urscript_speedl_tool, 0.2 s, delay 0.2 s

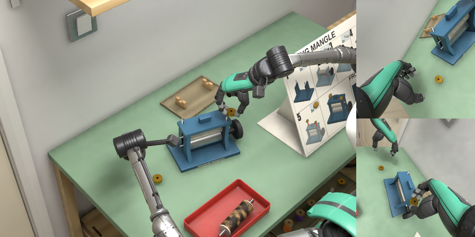R 152 984 1033, 0 100 0, -91 0 42, 19, tips 15 30 124, 23 63 125, 6 64 125, -10 43 56, -22 42 51. L -104 1065 910, 0 100 0, 14 0 -99, 56, tips 15 -11 124, 21 -82 126, 4 -82 125, -13 -83 121, -28 -85 109. Base. Camera 1967, 0 70 71, 100 -1 0

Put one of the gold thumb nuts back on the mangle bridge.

speedl(in_tool([-0.007, 0.019, 0.026, 0.00, 0.00, 0.00]), a=5) # right
rq_move(244) # right
set_thumb([0.000, 0.000, 0.000]) # right
set_index([0.000, 0.000, 0.000]) # right
set_middle([0.000, 0.000, 0.000]) # right
set_ring([0.000, 0.000, 0.000]) # right
set_little([0.000, 0.000, 0.000]) # right
speedl(in_tool([0.000, 0.000, 0.000, 0.00, 0.00, 0.00]), a=5) # left
rq_move(106) # left
set_thumb([0.000, 0.000, 0.000]) # left
set_index([0.000, 0.000, 0.000]) # left
set_middle([0.000, 0.000, 0.000]) # left
set_ring([0.000, 0.000, 0.000]) # left
set_little([0.000, 0.000, 0.000]) # left
set_base([0.000, 0.000, 0.00])
